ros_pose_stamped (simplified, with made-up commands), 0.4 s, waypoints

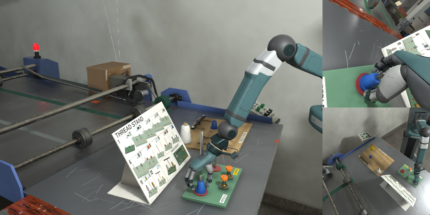R 665 54 48, 0 0 -100, 100 7 0, 45, tips 15 17 124, 24 76 125, 6 76 125. Base. Camera 1010 1163 757, -17 -93 -32, -98 18 -2
pose: {position: {x: 0.6646, y: 0.0542, z: 0.0481}, orientation: {x: -0.683, y: -0.730, z: 0.001, w: 0.000}}
gripper: {position: 0.0447}
thumb: {thumb_x: 0.0153, thumb_y: 0.0166, thumb_z: 0.1244}
index: {index_x: 0.0238, index_y: 0.0765, index_z: 0.1253}
middle: {middle_x: 0.0063, middle_y: 0.0761, middle_z: 0.1254}
base: {forward: 0.0000, left: 0.0000, turn_left: 0.000}

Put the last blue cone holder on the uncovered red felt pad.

pose: {position: {x: 0.6630, y: 0.0478, z: 0.1938}, orientation: {x: -0.688, y: -0.726, z: 0.000, w: -0.001}}
thumb: {thumb_x: 0.0154, thumb_y: 0.0168, thumb_z: 0.1244}
index: {index_x: 0.0238, index_y: 0.0764, index_z: 0.1253}
middle: {middle_x: 0.0063, middle_y: 0.0768, middle_z: 0.1253}
